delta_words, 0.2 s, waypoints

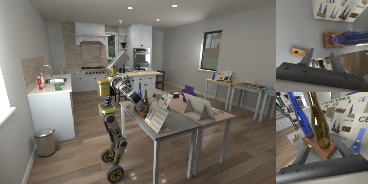R 60 612 1578, 28 29 91, 96 0 -30, 85. L -86 528 1972, 38 90 -18, 13 -25 -96, 54. Base. Camera 777, 0 26 96, 100 0 0

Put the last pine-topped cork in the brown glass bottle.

R right 0 tipaway 0 L left 27 down 51 away 20 tipaway 2 ccw 3 tipleft 2 B500500500
